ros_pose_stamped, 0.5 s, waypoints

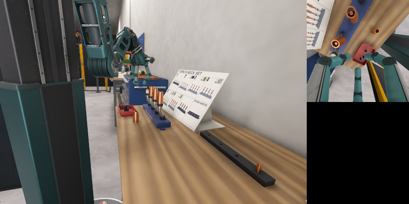R 82 351 189, 0 0 -100, -77 -64 0, 42, tips 0 -29 152, 25 15 152, -25 15 152. Base. Camera 415 -341 283, -32 91 -26, 94 34 4
pose: {position: {x: 0.0821, y: 0.3512, z: 0.1885}, orientation: {x: 0.904, y: -0.427, z: 0.001, w: 0.002}}
gripper: {position: 0.0418}
thumb: {thumb_x: 0.0000, thumb_y: -0.0292, thumb_z: 0.1519}
index: {index_x: 0.0252, index_y: 0.0145, index_z: 0.1520}
middle: {middle_x: -0.0254, middle_y: 0.0146, middle_z: 0.1525}
base: {forward: 0.0000, left: 0.0000, turn_left: 0.000}

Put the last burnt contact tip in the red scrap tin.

pose: {position: {x: 0.0936, y: 0.4476, z: 0.1944}, orientation: {x: 0.906, y: -0.423, z: 0.001, w: 0.001}}
gripper: {position: 0.0417}
thumb: {thumb_x: 0.0000, thumb_y: -0.0292, thumb_z: 0.1518}
index: {index_x: 0.0255, index_y: 0.0145, index_z: 0.1522}
middle: {middle_x: -0.0247, middle_y: 0.0141, middle_z: 0.1517}
